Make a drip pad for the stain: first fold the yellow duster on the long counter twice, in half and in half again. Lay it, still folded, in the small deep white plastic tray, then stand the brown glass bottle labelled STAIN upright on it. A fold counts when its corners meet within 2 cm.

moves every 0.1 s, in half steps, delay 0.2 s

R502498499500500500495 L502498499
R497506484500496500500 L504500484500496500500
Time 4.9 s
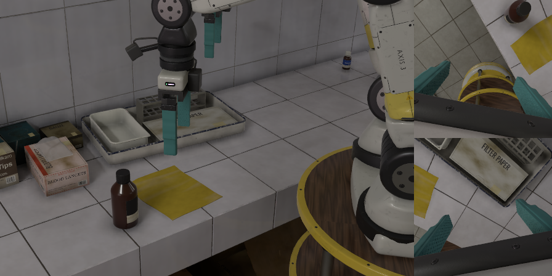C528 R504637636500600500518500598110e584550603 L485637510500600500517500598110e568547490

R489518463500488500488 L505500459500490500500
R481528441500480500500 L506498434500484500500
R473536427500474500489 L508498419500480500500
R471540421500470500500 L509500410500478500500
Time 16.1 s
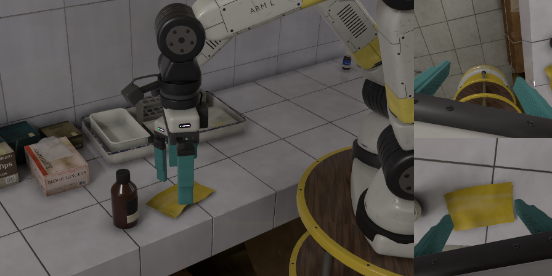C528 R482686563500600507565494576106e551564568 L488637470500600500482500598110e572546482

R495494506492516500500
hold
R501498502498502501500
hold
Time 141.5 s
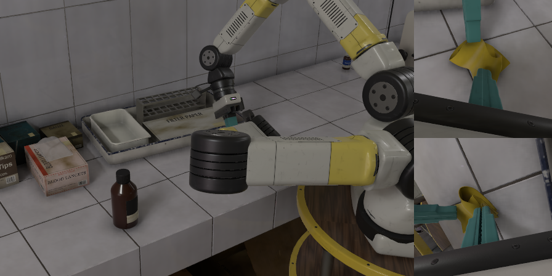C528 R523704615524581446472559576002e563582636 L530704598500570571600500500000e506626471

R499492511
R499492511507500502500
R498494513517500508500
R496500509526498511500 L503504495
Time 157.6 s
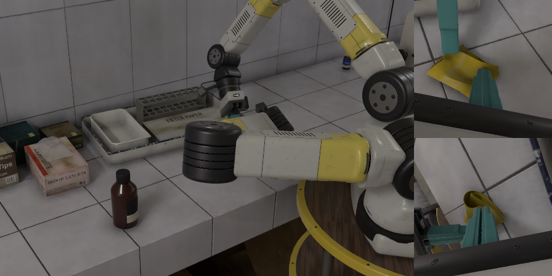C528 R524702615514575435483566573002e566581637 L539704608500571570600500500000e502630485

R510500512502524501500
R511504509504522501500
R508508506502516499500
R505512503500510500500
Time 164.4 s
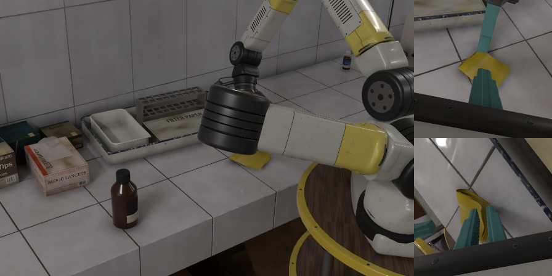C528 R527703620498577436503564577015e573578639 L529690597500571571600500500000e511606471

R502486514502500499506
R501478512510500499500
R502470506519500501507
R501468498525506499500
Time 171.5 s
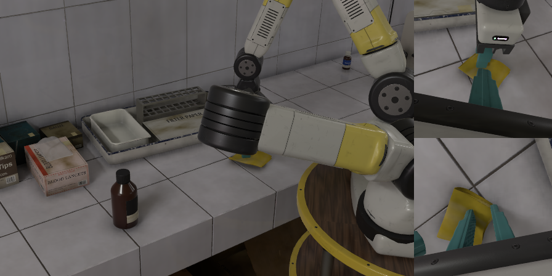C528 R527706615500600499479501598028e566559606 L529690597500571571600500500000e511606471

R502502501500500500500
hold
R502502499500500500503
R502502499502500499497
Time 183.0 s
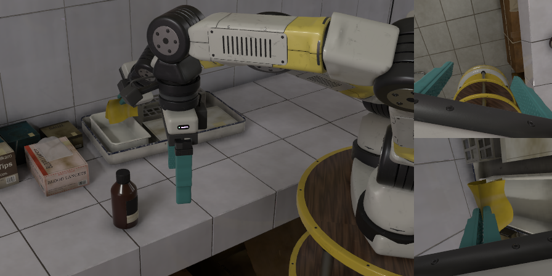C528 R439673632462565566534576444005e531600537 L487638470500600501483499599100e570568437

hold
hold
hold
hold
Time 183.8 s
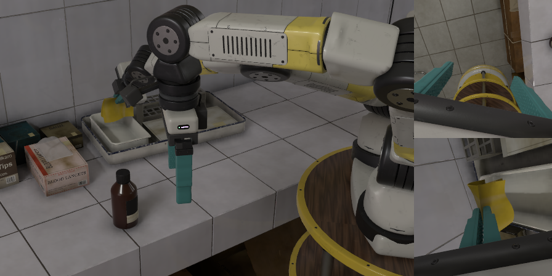C528 R438673632463564567531576444005e531601537 L488638470500600501483499599100e570568437

hold
R494510516500504500500
R486524529500508500500
R481532537501508502500
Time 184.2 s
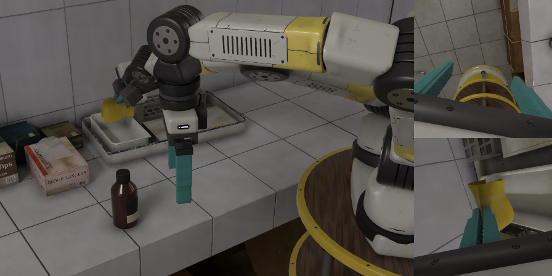C528 R437674634464564567530576443005e529603538 L488638470500600501483499599100e570568437

R481532535501508502500
R486536529500506500500
R491540519500504500500
R497538511
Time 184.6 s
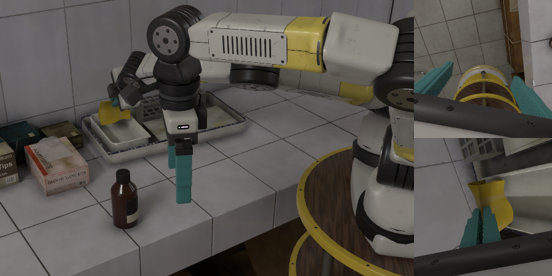C528 R433682641468564570527577442005e523613543 L487638470500600501483499599100e570568437

R499528504
R504518499
R508512491
R511508487
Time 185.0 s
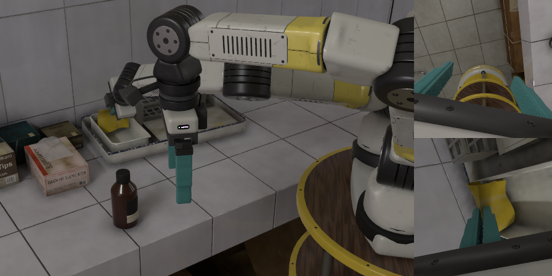C528 R432688642468564570527577442005e522618544 L488638470500600501483499599100e570568437

R511508487
R513512480
R518518476
R514512483
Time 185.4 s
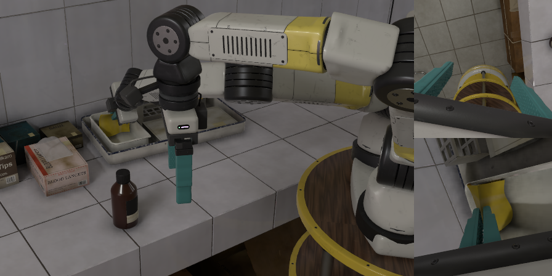C528 R434690639468564570527577442005e523619541 L488638470500600501483499599100e570568437

hold
hold
hold
hold
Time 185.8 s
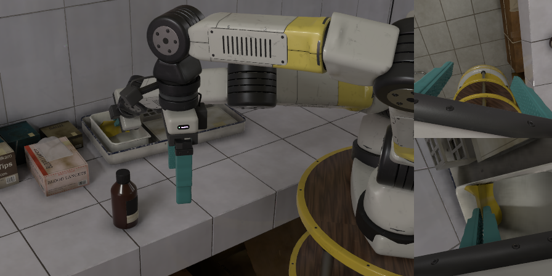C528 R436693636468564570527577442005e524619538 L487638470500600501483499599100e570568437

R508500491
R513504482
R514508477
R515510481
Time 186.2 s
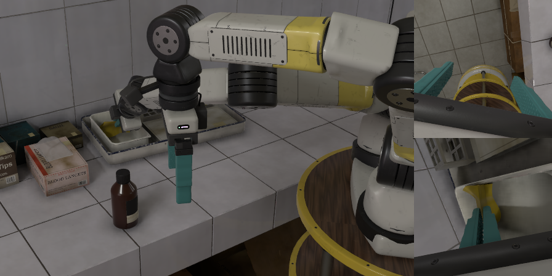C528 R437693634468564570527577442005e525619536 L488638470500600501483499599100e570568437

R514512483
R512514484
R511516487
R509518489
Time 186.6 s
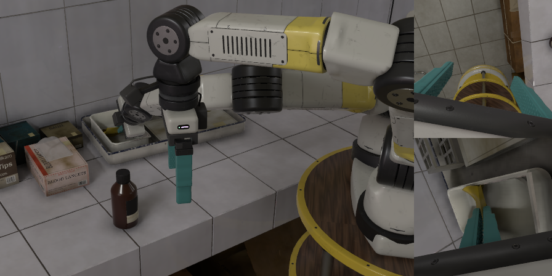C528 R439696629468564570527577442005e526620532 L488638470500600501483499599100e570568437

R507510494
R504502499
hold
hold
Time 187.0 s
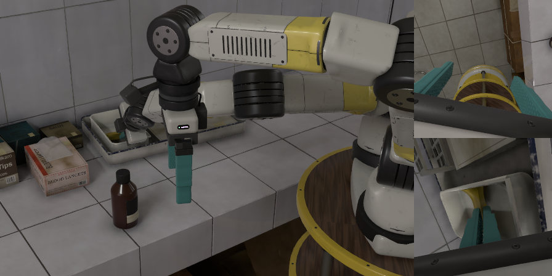C528 R440699628468564570527577442005e527622530 L488638470500600501483499599100e570568437

R502506501498500501500
R502512501
R501514504
R499512504
R501506504
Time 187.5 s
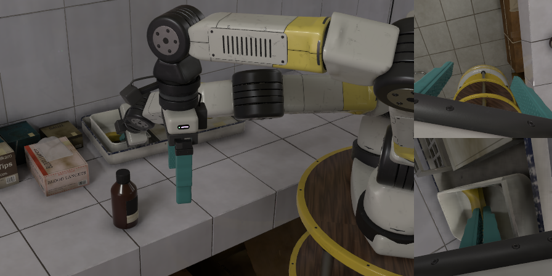C528 R440701628468565569527576441005e526623531 L488638470500600501483499599100e570568437

hold
R502500501
hold
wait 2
R502492506501502502515
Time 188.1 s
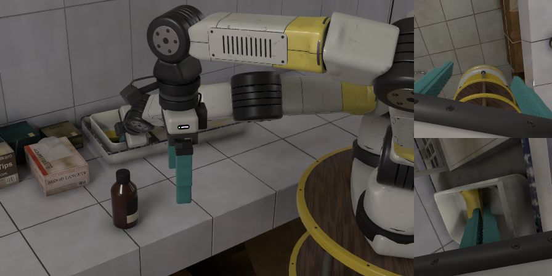C528 R440702628468565569527576441005e526623531 L488638470500600501483499599100e570568437

R499488511501502502527
R499488511
R502486506500500500529
R509484493
R515480479
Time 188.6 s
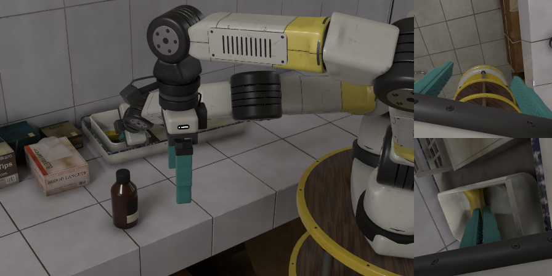C528 R440700630469564570526577441022e526623532 L487638470500600501483499599100e570568437

R519470472
R519456472500500500505
R516440477
R514428483498500501535
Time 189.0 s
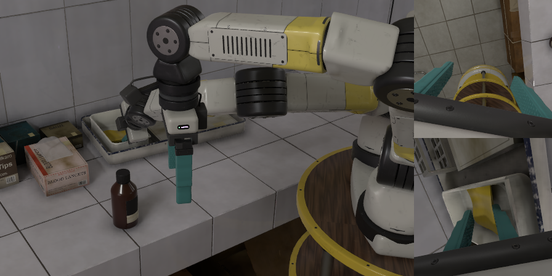C528 R443693624468564570526577441039e530617527 L488638470500600501483499599100e570568437

R508430491498496501500
R500434500500490500540
R497446505502488499500
R499460504500490500500
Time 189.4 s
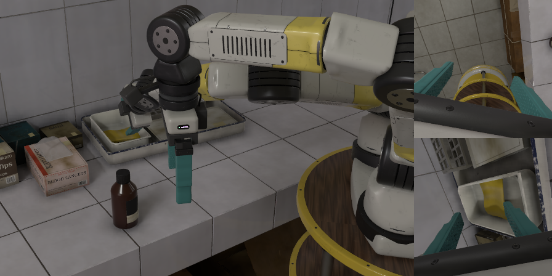C528 R444680621466564569527576442084e535605526 L488638470500600501483499599100e569568437

R501478504
hold
R501498502
hold
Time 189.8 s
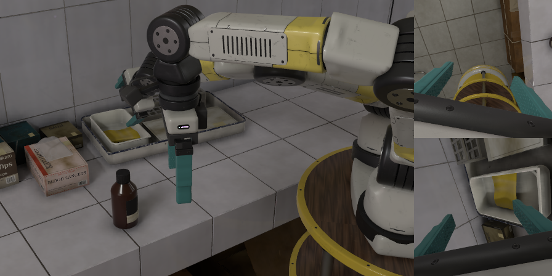C528 R444673622462565567531576443100e536600527 L488638470500600501483499599100e569568437

R503498503500500500497
R501502510491504498500
R499508519482508497500
R498512530477510494500
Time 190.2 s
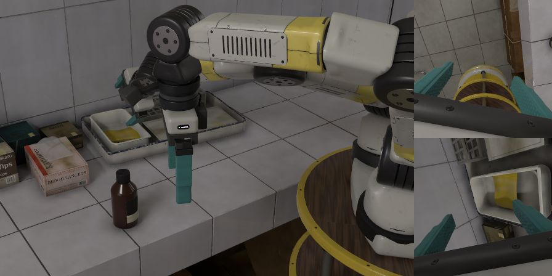C528 R443673622463565566531576443100e536599529 L488638470500600501483499599100e569568437

R497514532473510491491
R497514532468512490500
R497514532467514493495
R495514535467514493500
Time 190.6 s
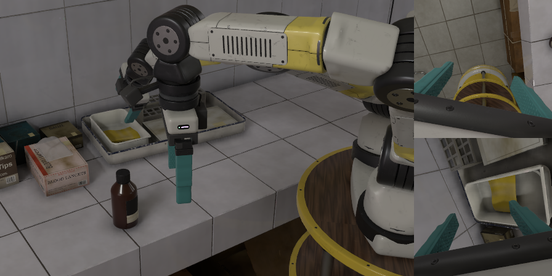C528 R442676628472578556529562428088e530595545 L487638470500600501483499599100e570568437

R495512535468514490495
R495512535468512490500
R494512531469512492496
R496510530471512494500
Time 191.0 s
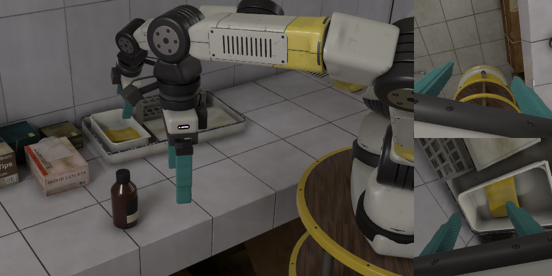C528 R440679636484592535523538411078e525597567 L487638470500600501483499599100e570568437

R497510526474510495500
R498508521478508496500
R500506515482506497500
R502502508491504498500
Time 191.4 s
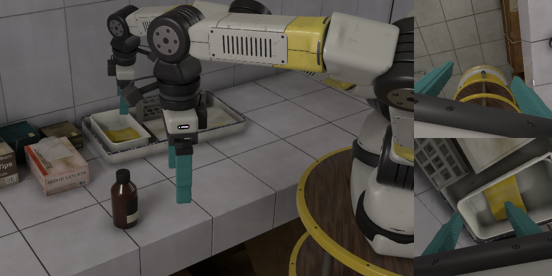C528 R439682642491598518517519403074e522606586 L488638470500600501483499599100e570568437

R503500503
hold
hold
R506492492504492501500
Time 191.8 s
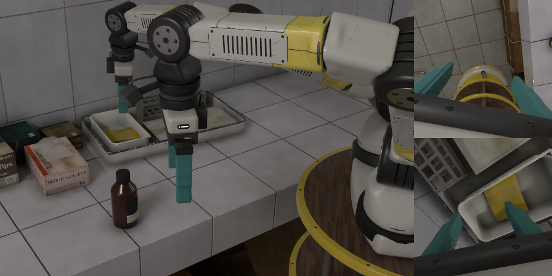C528 R439682643492599514516515402074e521608590 L488638470500600501483499599100e570568437

R509484481509482502505
R511478468513474501500
R513476467516470499509
R512474463519468501500
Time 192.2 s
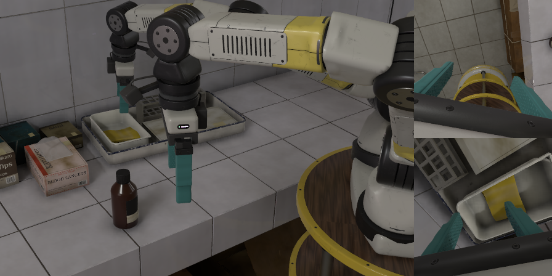C528 R440680640490598517524519405074e523601582 L488638470500600501483499599100e570568437

R512474463519468501504
R512474461517468501500
R512474461517468501505
R514474461517468501500
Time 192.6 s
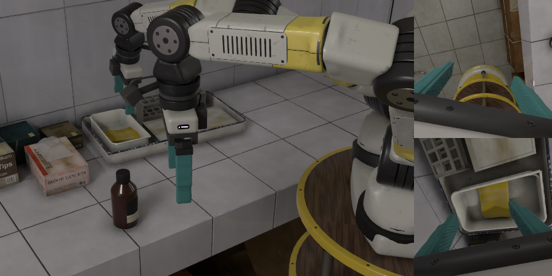C528 R442674630483594528549533419087e528590568 L488638470500600501483499599100e570568437

R514474461519468501504
R513476459519468501500
R512478455516468499504
R514480454516468499500
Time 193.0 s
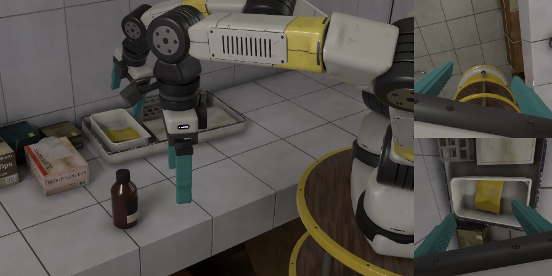C528 R444669621474590536566544439096e536581556 L488638470500600501483499599100e569568437

R514482454517468501500
R511484457517468501500
R510488464519468501500
R510492468519468501500
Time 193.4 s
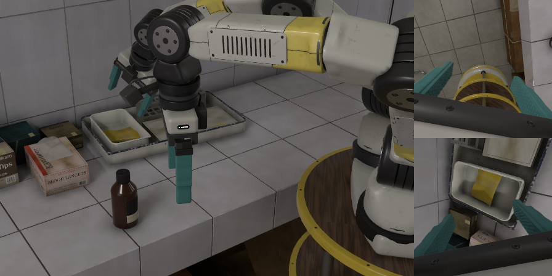C528 R446665612465585539577550460100e545574548 L488638470500600501483499599100e569568437

R509492466517468501500
R510492464517468501500
R510494464517468501500
R510494462517468501500
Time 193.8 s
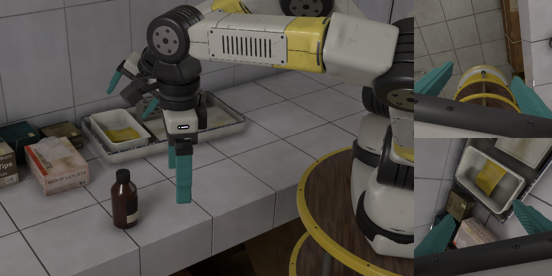C528 R448664604454579541583554488100e552569544 L488638470500600501483499599100e569568437

R511496459516466499500
R511496457516466499500
R511496459517468501500
R513498459517468501500
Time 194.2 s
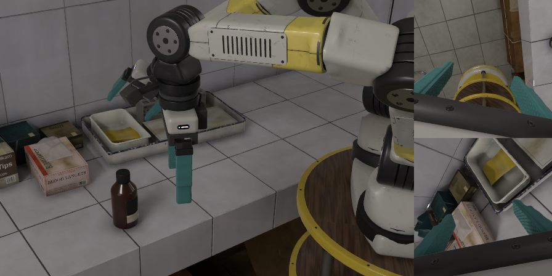C528 R450663595444574538582554517100e558565541 L488638470500600501483499599100e569568437

R511498459517468501500
R511496457517468501500
R513496457517468501500
R513498459517468501500
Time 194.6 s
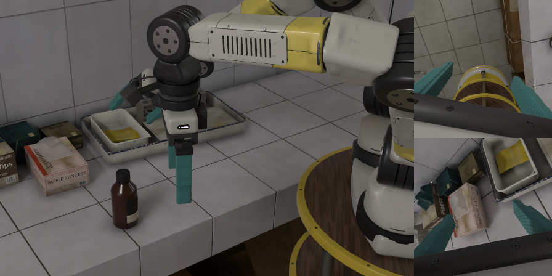C528 R452662585434568532574551544100e563563539 L488638470500600501483499599100e569568437

R511498459517468501500
R509498460517468501500
R510498464517468501500
R511498466517466501500
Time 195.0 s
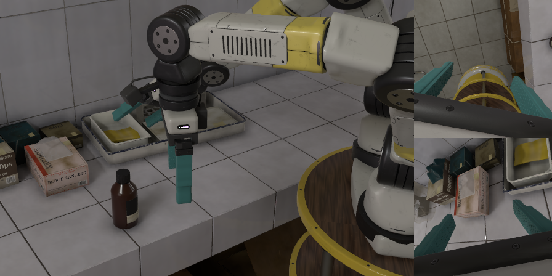C528 R454662575426563523558542570100e567561537 L488638470500600501483499599100e569568437

R509500466517466501500
R509502466517468501500e502498499
R510502464517468501500e503500497
R516502454517468501500e507500494
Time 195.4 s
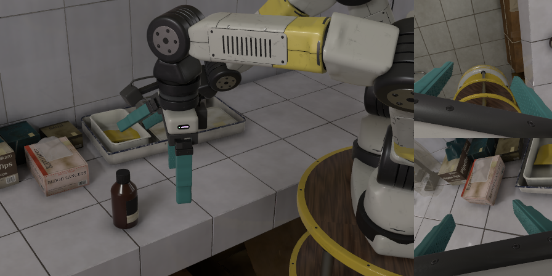C528 R455662568422561513540533585100e569560538 L488638470500600501483499599100e569568437

R517504445517466501500e507502488
R519508443517466501500
R517508445517468501500
R517508449516468499500
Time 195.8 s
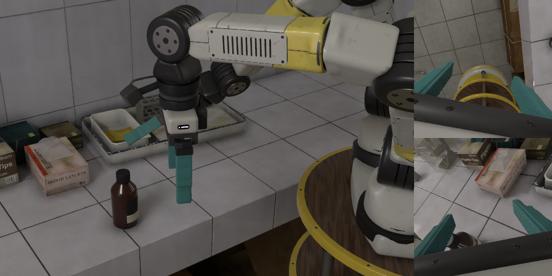C528 R458663557419559501516521596100e571560535 L488638470500600501483499599100e569568437

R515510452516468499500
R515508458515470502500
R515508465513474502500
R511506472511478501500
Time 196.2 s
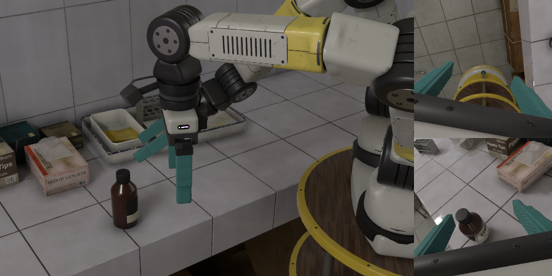C528 R461666545420560489492508599100e572560533 L488638470500600501483499599100e569568437

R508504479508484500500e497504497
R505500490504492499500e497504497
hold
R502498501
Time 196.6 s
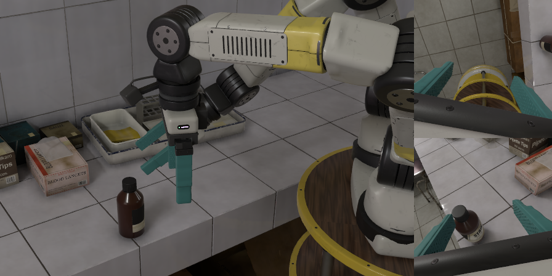C528 R463667539422560482478500597100e572561532 L488638470500600501483499599100e569568437

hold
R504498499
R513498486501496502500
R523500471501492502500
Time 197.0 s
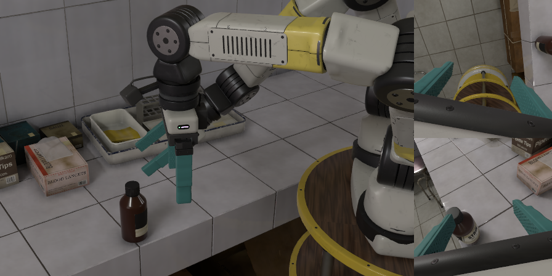C528 R463667539422560482478500597100e572561532 L488638470500600501483499599100e569568437

R531500462500490500500
R530498460498490501500
R525498466498492501500
R521500473500494500500
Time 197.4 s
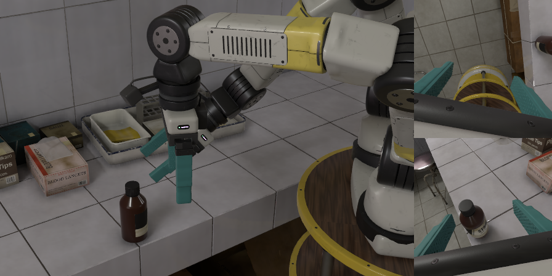C528 R469667531423560477471500596100e576560531 L488638470500600501483499599100e569568437

R513500486
R505498496
hold
hold
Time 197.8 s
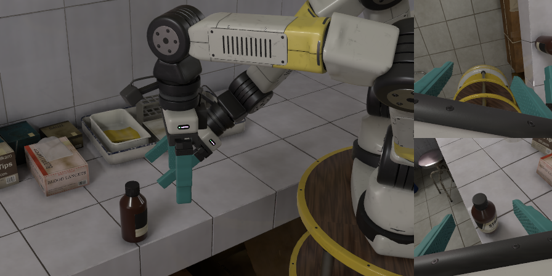C528 R471667527424560475468500595100e578559530 L487638470500600501483499599100e569568437

R495520497
R485544492e462542461
R478556488500498500500e453554453
R474558489
R468554489
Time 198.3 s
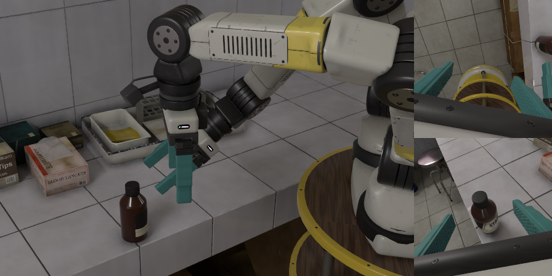C528 R468675525424560474468500595100e572566523 L487638470500600501483499599100e569568437

R461550486
R461544486
R463538488
R470530490
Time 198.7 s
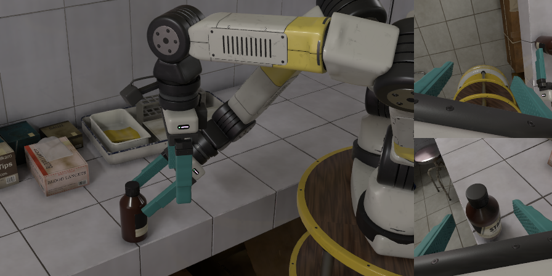C528 R459687522424560474468500595100e562578518 L487638470500600501483499599100e569568437

R477520494e480532487
R491510496e489520491
hold
hold
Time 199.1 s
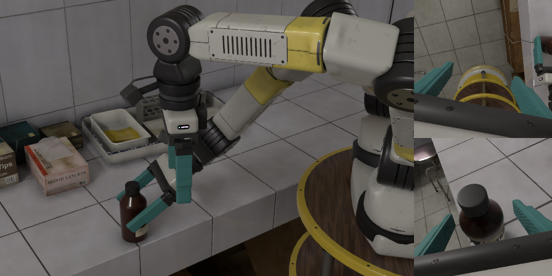C528 R454692520424560474467500595100e557584515 L487638470500600501483499599100e569568437

R502498501500500500460
R501498502500500500460
R501498502500500500460
hold
R502498501500500500461
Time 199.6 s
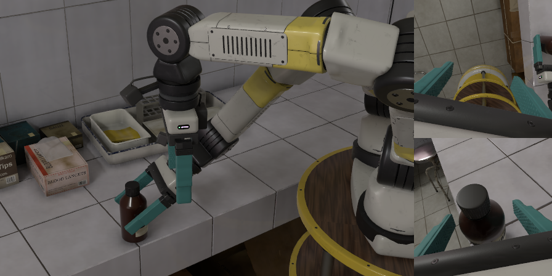C528 R454692520425560474468500595089e557584516 L488638470500600501483499599100e569568437

hold
hold
hold
hold
hold
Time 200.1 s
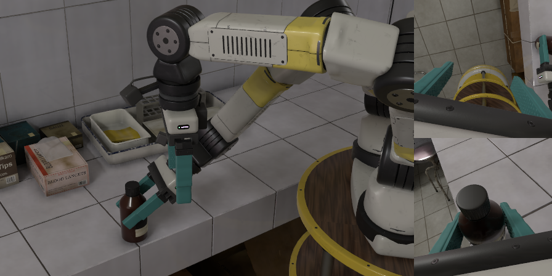C528 R454692520425560474467500595060e557584516 L488638470500600501483499599100e569568437

R502498501
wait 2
R501472504
R500444508
R501422512500502500500
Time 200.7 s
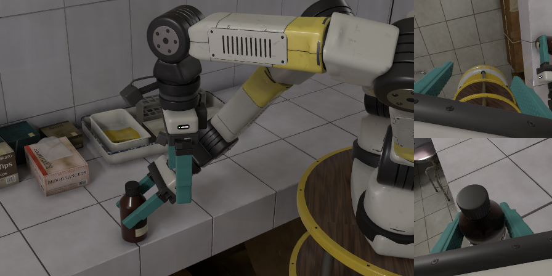C528 R453689520425560474467500595059e558582517 L487638470500600501483499599100e569568437

R501412516e531440543
R496412530498502501500e526442553
R494422550500504500500e514448565
R488446574500512500500e503466555
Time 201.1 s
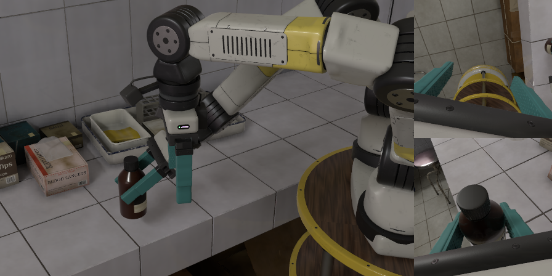C528 R453671526424560475469500595059e564569527 L488638470500600501483499599100e569568437

R484468590501518502500
R482486597501518502500
R483496599500518500500
R483500599498518501500
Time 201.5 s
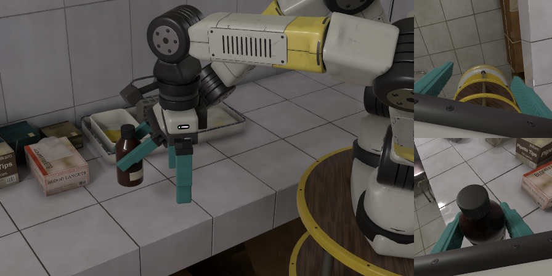C528 R449666545422560485481500598059e564563536 L487638470500600501483499599100e569568437

R485498598498516501500e470510525
R485498600500516500500e470510525
R483498601502516499500
R483498599501516502500
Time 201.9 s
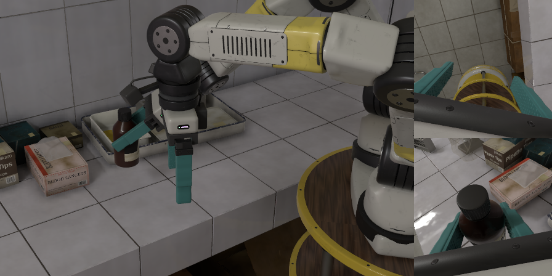C528 R444666567420560495493500600059e558564543 L488638470500600501483499599100e569568437

R485498598501516502500
R485498600500516500500e468514534
R485498600500518500500e469514536
R485500600500518500500e470516540
